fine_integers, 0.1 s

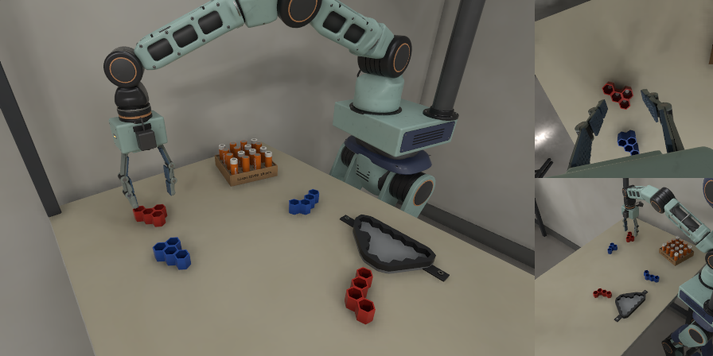R 689 -2 74, 1 -1 -100, -98 -19 0, 75. Base. Camera 723 664 462, -39 -78 -50, -89 45 0
68858,-183,7443,24231,-19943,159,7517,0,0,0

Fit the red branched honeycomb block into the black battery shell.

69129,389,5643,24222,-19940,148,7519,-1,0,0
